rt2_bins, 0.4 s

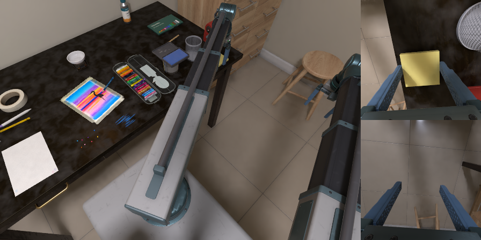R 775 34 23, 0 0 -100, 0 100 0, 80. L 697 534 23, 0 0 -100, 0 100 0, 75. Camera 9 53 710, 36 40 -84, 75 -67 0

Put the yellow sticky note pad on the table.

0 128 128 126 128 128 128 0 128 128 126 128 128 128 24
